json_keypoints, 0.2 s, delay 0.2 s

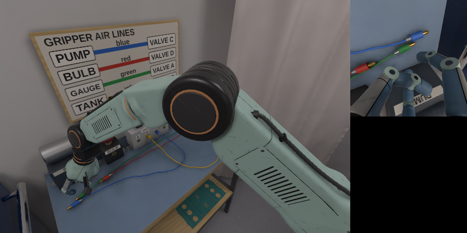R 628 195 49, 32 24 -92, 73 55 40, 35, tips 0 28 103, 21 12 147, -21 12 147. Base. Camera 142 269 564, 51 -66 -55, -80 -60 -3
{"arm": {"points": [589.9, 165.8, 158.9, 607.5, 179.7, 37.8, 648.0, 210.1, 59.8], "thumb": [0.0, 28.2, 102.6], "index": [21.3, 11.9, 146.6], "middle": [-21.1, 12.0, 147.0]}, "base": [0.0, 0.0, 0.000]}

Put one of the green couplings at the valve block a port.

{"arm": {"points": [602.9, 152.3, 162.7, 614.2, 171.4, 41.6, 643.2, 213.0, 63.5], "index": [21.2, 11.9, 146.6], "middle": [-21.0, 11.9, 147.0]}}
